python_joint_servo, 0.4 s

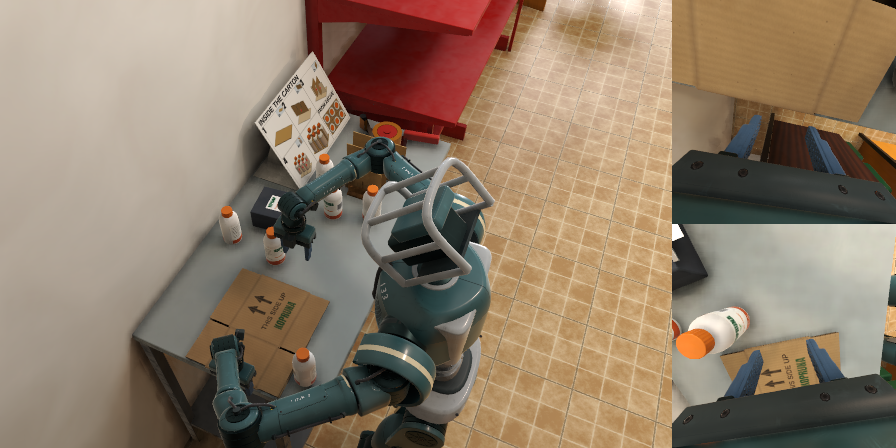R joints 83 39 -88 102 -96 89 -26, 455 -152 1001, 0 0 -100, -100 1 0, 61. L joints 91 46 -119 98 -93 63 -39, 452 242 893, -1 0 -100, -100 2 1, 61. Torso joints 475. Base. Camera -73 765 2432, 25 -58 -78, -92 -39 -1
right.servo_j([1.445, 0.684, -1.539, 1.782, -1.678, 1.549, -0.458])
right.gripper.move(0.061)
left.servo_j([1.587, 0.801, -2.077, 1.707, -1.621, 1.091, -0.673])
left.gripper.move(0.061)
torso.move(0.475)
base.move(0.000, 0.000, 0.000)

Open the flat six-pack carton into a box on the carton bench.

right.servo_j([1.371, 0.650, -1.578, 1.747, -1.752, 1.477, -0.442])
left.servo_j([1.564, 0.790, -2.077, 1.669, -1.629, 1.070, -0.700])
left.gripper.move(0.065)
